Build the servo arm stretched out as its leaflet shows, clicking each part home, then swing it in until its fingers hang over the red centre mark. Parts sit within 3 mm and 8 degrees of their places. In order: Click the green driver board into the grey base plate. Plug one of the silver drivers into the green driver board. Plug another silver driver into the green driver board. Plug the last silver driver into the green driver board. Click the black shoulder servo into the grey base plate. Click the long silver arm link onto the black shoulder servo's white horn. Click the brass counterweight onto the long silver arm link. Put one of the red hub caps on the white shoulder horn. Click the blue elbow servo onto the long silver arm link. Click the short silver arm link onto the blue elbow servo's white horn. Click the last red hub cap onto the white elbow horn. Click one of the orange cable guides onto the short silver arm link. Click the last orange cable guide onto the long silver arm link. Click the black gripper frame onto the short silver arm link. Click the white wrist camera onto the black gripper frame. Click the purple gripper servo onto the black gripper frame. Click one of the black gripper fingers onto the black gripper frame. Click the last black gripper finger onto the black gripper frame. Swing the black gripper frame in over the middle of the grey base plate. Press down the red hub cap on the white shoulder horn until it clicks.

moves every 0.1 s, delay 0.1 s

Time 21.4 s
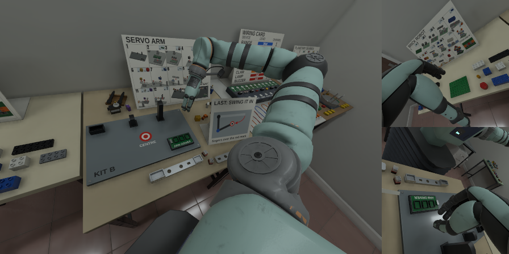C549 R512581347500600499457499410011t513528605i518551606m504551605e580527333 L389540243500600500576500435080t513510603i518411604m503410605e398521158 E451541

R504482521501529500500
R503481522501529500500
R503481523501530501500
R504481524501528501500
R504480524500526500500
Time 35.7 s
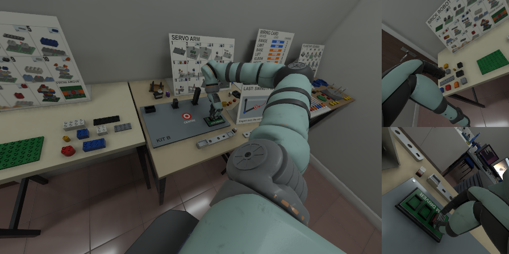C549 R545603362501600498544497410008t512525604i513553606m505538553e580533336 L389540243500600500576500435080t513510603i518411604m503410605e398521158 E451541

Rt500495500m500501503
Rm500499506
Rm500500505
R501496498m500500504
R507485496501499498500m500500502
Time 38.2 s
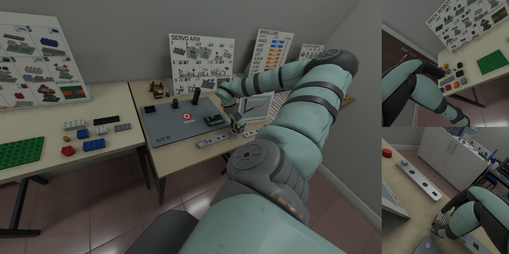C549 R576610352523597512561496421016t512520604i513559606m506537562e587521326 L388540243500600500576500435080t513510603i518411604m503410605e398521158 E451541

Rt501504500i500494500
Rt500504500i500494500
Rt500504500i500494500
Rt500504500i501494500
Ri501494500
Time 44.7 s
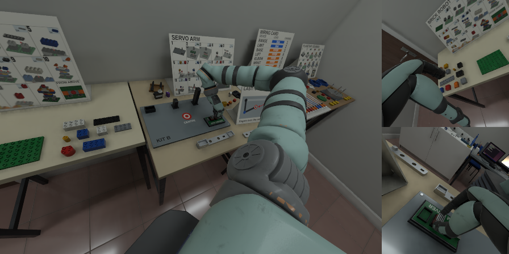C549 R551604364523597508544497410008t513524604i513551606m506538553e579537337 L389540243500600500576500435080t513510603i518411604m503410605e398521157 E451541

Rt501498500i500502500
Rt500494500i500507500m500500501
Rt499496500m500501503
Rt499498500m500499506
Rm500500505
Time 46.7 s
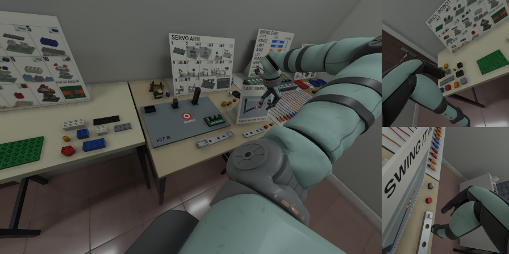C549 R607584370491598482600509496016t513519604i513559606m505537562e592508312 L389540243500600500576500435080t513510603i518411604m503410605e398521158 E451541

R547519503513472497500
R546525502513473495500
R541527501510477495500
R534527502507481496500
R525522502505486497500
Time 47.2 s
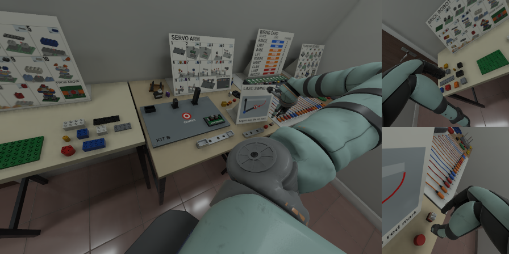C549 R632597373501600499590499544016t513519604i513559606m505537562e599510302 L388540243500600500576500435080t513510603i518411604m503410605e398521158 E451541

R516514501503491498500e499506509
R507506500
hold
hold
hold
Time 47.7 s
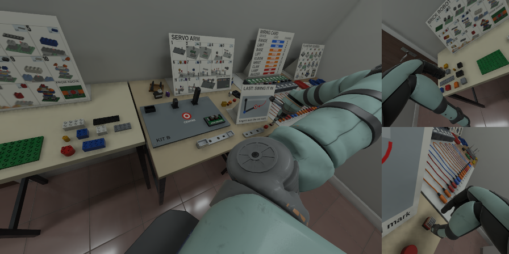C549 R638603373504600502584496554016t513519604i513559606m505537562e600513305 L388540243500600500576500435080t513510603i518411604m503410605e398521158 E451541

R500508500
R500516501501500499500
R500514501
R500509500
R500504498
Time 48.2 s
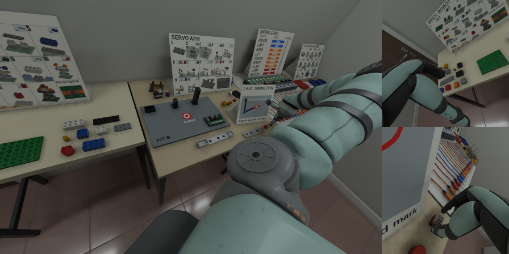C549 R638609374504600503584495554016t513519604i513559606m505537562e600516308 L388540243500600500576500435080t513510603i518411604m503410605e398521158 E451541

R500500498
hold
Rt500502500i500497500
Rt500505500i500494500
hold
Rt500504500i500494500
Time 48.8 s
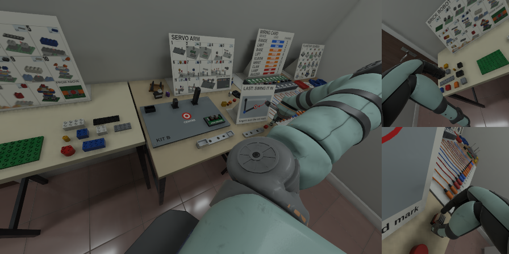C549 R638610374504600503584495554013t513521604i513556606m505537562e599516309 L388540243500600500576500435080t513510603i518411604m503410605e398521158 E451541

Rt500504500i500494500
Ri501494500
Rt500501500i500497499
Rt500505498i501494497m500500499
R500498499t500509497i501490496m500500497
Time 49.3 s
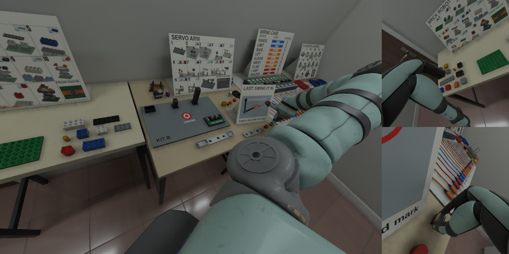C549 R638610374505600503584494554007t513525605i513551606m505537562e599516309 L388540243500600500576500435080t513510603i518411604m503410605e398521158 E451541

R500496499t501511497i502490497
R500493499m500500497
R500490499t501511497m500500497
R500488499i501490496
R501489499m500500497
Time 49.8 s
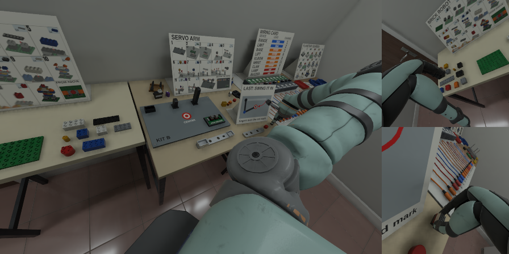C549 R638608374504600503584495554005t513526604i514549606m505537558e599515308 L388540243500600500576500435080t513510603i518411604m503410605e398521158 E451541

R500491499
R500494499
Rm500500498
hold
hold
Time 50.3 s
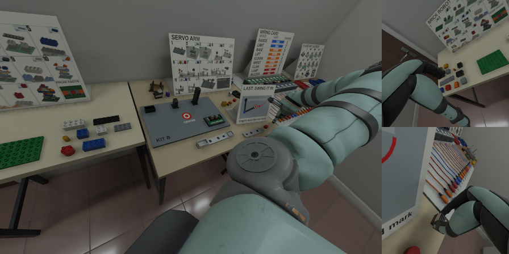C549 R638605374504600503584495554005t513526604i513549605m505537555e599513306 L388540243500600500576500435080t513510603i518411604m503410605e398521158 E451541

R488489491500506500500t502510497m500501498
R474480483499513499500e497484485
R464473477499521498500e494480486
R457470473499527498500e489478491
R453472474498531498500e486482500
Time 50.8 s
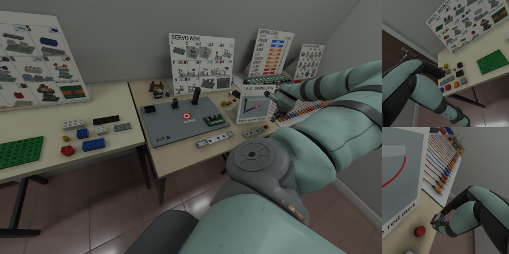C549 R626596366507600502594493532006t513526604i513549605m505538552e598507301 L388540243500600500576500435080t513510603i518411604m503410605e398521158 E451541

R452477479497533499500e486490509
R451481487496533499500e487498519
R450485493496533499500
R450491500496533500500
R449497505496533500500
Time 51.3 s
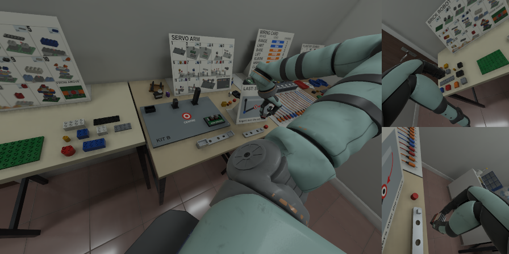C549 R599585358509599493595489472006t514526604i513549605m505538552e591502306 L388540243500600500576500435080t513510603i518411604m503410605e398521158 E451541

R448502510496533500500
R448508513496533501500
R447516515496532501500
R449522515497530501500
R456524512498525502500
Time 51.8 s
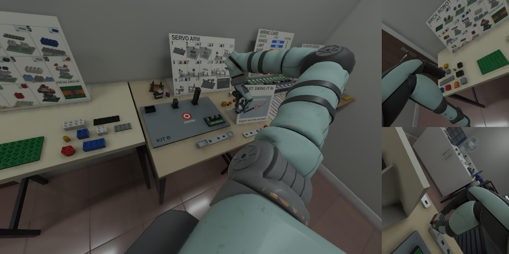C549 R570590364501598483562485423006t514526604i513549605m505538552e585520327 L389540243500600500576500435080t513510603i518411604m503410605e398521158 E451541

R466523508499518502500
R480520504499511501500
R491516501
R497508499501501500500
hold
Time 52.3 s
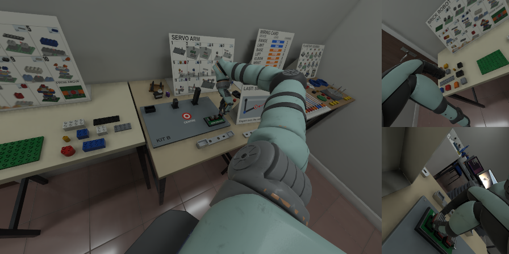C549 R557601368496598480543484411006t514525604i513549605m505538552e580539336 L389540243500600500576500435080t513510603i518411604m503410605e398521157 E451541

hold
hold
R500500498500497501500
R500501497500495502500
R500501498500496501500t500511497i501491497
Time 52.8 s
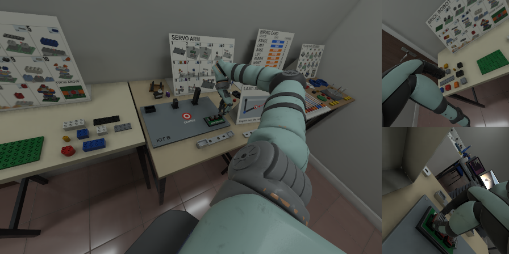C549 R557602368495598481545485412006t514526604i513549605m505538552e580539337 L389540243500600500576500435080t513510603i518411604m503410605e398521158 E451541

hold
R501500499
R501500500501500500500
R501500499504500499500
R500500497506501498500
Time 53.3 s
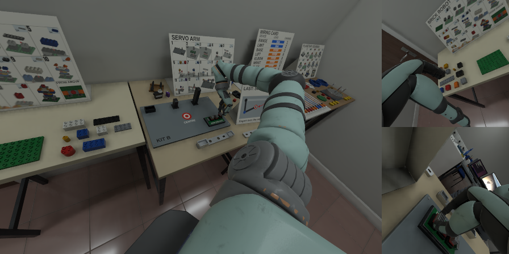C549 R557603368496598482547486413005t513526604i513550605m505538552e580540337 L389540243500600500576500435080t513510603i518411604m503410605e398521158 E451541

R499500495509501497500
R499499495510500497500
R499499496507500498500
R499498496504501499500
hold
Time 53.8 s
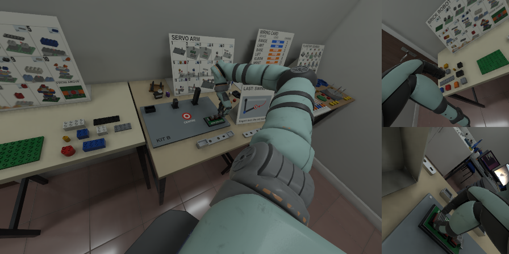C549 R557604367500600496546496411005t513526604i513550605m505538552e583535334 L389540243500600500576500435080t513510603i518411604m503410605e398521158 E451541

hold
hold
hold
hold
R501499498
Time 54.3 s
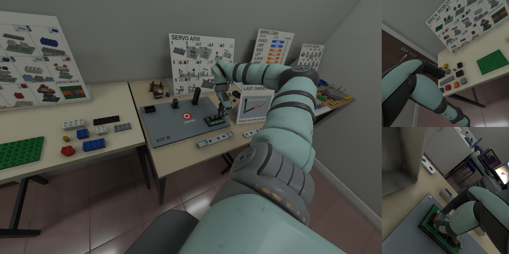C549 R557604367500600497546497411005t513526604i513550605m505538552e583534334 L389540243500600500576500435080t513510603i518411604m503410605e398521158 E451541

hold
R501498498
hold
hold
R501500498499500499500
R501502498498500499500
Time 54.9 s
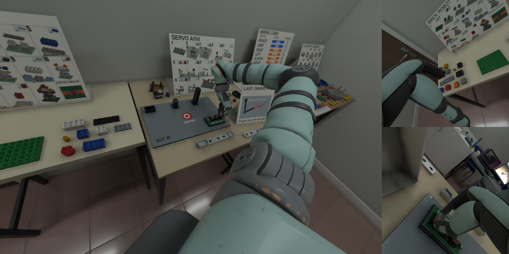C549 R557604367500600497546497411005t513526604i513550605m505538552e583534334 L389540243500600500576500435080t513510603i518411604m503410605e398521158 E451541

R500503499
R500503498
R501502498
hold
R501500498
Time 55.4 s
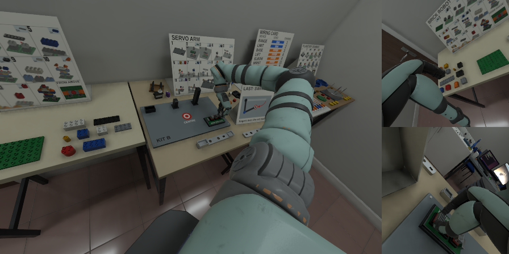C549 R557604367501600495546495411006t513526604i513549605m505538552e583536335 L389540243500600500576500435080t513510603i518411604m503410605e398521158 E451541

R501499498
R501497498
R501496498
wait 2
Rt500506499i501495499
Rt501500500i500499500
Rt500499500i500501500
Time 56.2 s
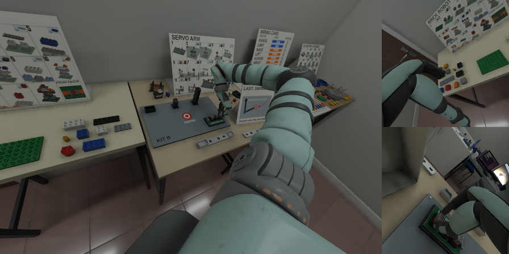C549 R557604367501600495546495411007t513525604i513550606m505538552e583535334 L389540243500600500576500435080t513510603i518411604m503410605e398521157 E451541

R500497498t500499500i500502500
Rt500498500i500502500
Rt500498500i500503500
Rt500495500i500507500m500499504
Rt500497500m500500504
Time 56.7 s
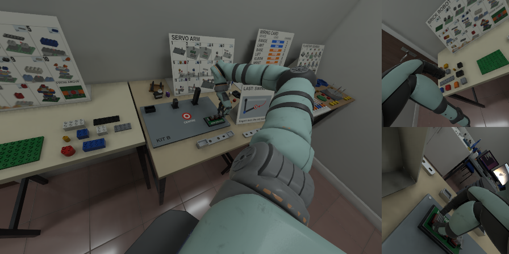C549 R557604367501600495546495411011t513522605i513553606m505538553e583535334 L389540243500600500576500435080t513510603i518411604m503410605e398521158 E451541

Rm500499503
Rm500499506
Rm500499506
hold
R498492498500498500500
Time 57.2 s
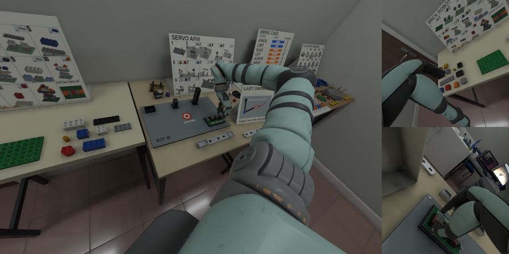C549 R557604367501600495546495411016t513520605i513559606m505536561e583535334 L389540243500600500576500435080t513510603i518411604m503410605e398521158 E451541

R494482496500493500500
R484478495501485501500
R473482495502476504500
R467488496502471506500
R468491499502470507500
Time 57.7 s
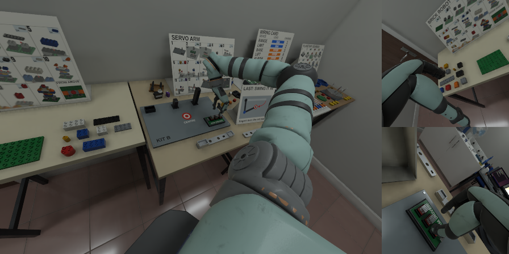C549 R548596366498600497569499428016t513519605i513559606m505537562e581533335 L389540243500600500576500435080t513510603i518411604m503410605e398521158 E451541

R471493502503470509500
R473495503505470510500
R475496503506471511500
R475495504507472511500
R476496505508472511500
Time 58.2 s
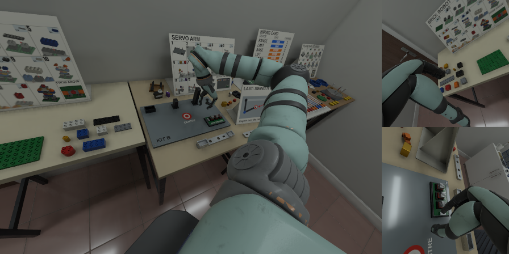C549 R531593367482598499596517478016t513519605i513559606m505537562e579535337 L389540243500600500576500435080t513510603i518411604m503410605e398521158 E451541

R477496505510472510500
R477497506511472509500
R477497507512472508500
R478497507513472507500
R478497508513472506500
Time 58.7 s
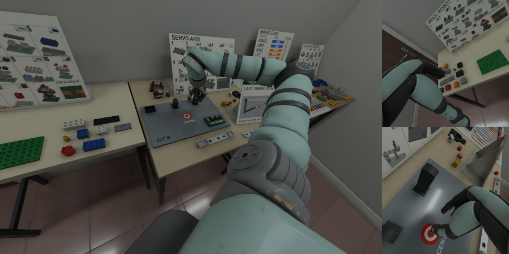C549 R517592371465594503588531536016t513519605i513559606m505537562e580533336 L389540243500600500576500435080t513510603i518411604m503410605e398521158 E451541

R477497509513472504500
R477498509513472503500
R477498510513471501500
R478498511513471499500
R478498511513471498500
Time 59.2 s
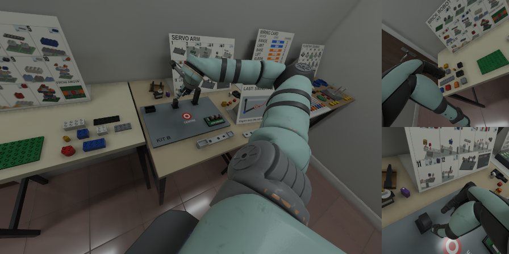C549 R503591377459591504552520583016t513519605i513559606m505537562e580534336 L389540243500600500576500435080t513510603i518411604m503410605e398521158 E451541

R477499511511471497500
R476499513510471496500
R475499514509471495500
R474499515508471494500
R473500516506470494500
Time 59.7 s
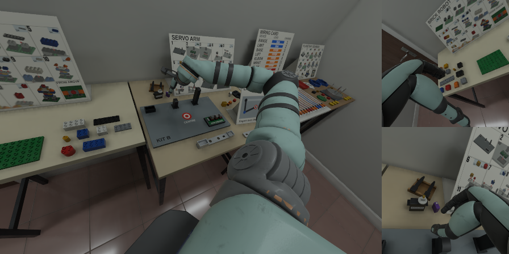C549 R489591383466594500499500600016t513519605i513559606m505537562e577541339 L389540243500600500576500435080t513510603i518411604m503410605e398521158 E451541

R472501518504470495500
R473503518503473497500
R477504516502478498500
R484505512501484499500
R492504507500491500500
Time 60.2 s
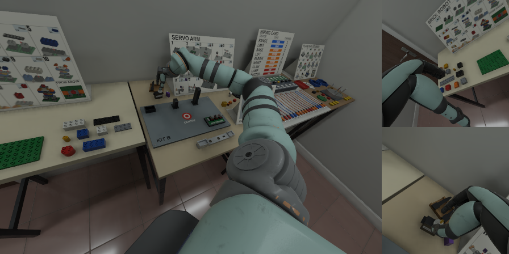C549 R475593392476597491451496587016t513519605i513559606m505537562e566551344 L389540243500600500576500435080t513510603i518411604m503410605e398521157 E451541

R498502502500497501500
hold
R501498499500500500500
hold
R500499499
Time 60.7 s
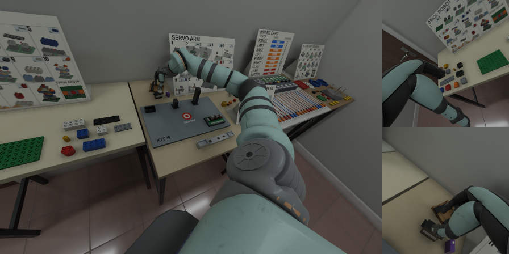C549 R473594393476597489446496584016t513519605i513559606m505537562e563553345 L389540243500600500576500435080t513510603i518411604m503410605e398521157 E451541

hold
hold
R501499500
hold
hold
hold
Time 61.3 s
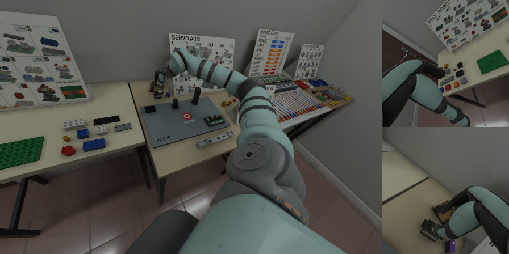C549 R473595394476597489446497584016t513519605i513559606m505537562e563554345 L389540243500600500576500435080t513510603i518411604m503410605e398521157 E451541

Rt500499500i499502500m500500501
Rt500493501i500509501m500500509
Rt500482501i502519501m498512529
Rt500475500i502522500m497537540
Rt500477498i504519498m498549532
Ri504512497m500540513
hold
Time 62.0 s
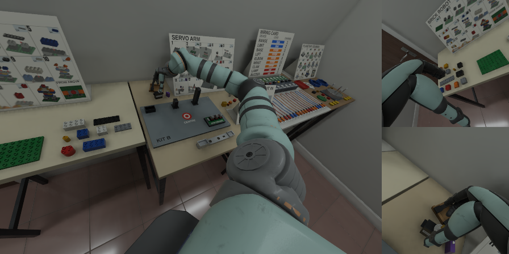C549 R473595394476597489446497584067t513496605i515583606m502568604e563554345 L389540243500600500576500435080t513510603i518411604m503410605e398521157 E451541

Rm501509499
Ri500503499
Rm500502500
hold
Rt500510501i500495500m500494500
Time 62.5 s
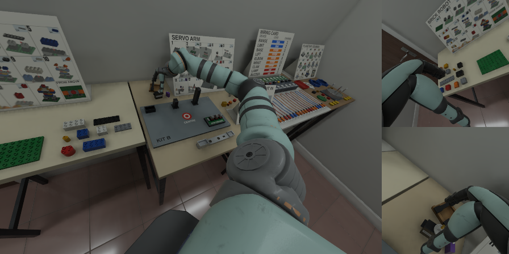C549 R473595394476597489446497584081t513490603i518587605m504590605e563554345 L389540243500600500576500435080t513510603i518411604m503410605e398521157 E451541

R501500499t500516501i500488501m500489500
R500501499t500515501m500488500
R500501499t500512500i500493499m500488500
R500501500t500512500i500493499m500488500
R500501500t500506500i500491500m500488500
